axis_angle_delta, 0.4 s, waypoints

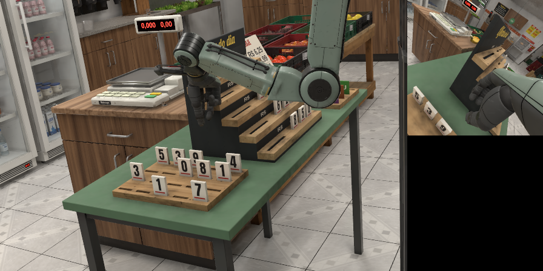R 482 -101 945, 5 -3 -100, 0 -100 3, 28, tips 19 33 149, 31 80 151, 8 80 150, -14 48 80. Base. Camera 19 1319 1391, 30 -90 -32, -95 -27 -13

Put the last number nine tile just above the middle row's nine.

position: 2.6 3.4 -7.5; rotation: 0.05 0.00 -1.00 15.5; gripper: 2.8; thumb: 0.0 0.0 0.0; index: 0.0 0.0 0.0; middle: 0.0 0.0 0.0; ring: 0.0 0.0 0.0
base: 0.0 0.0 0.0
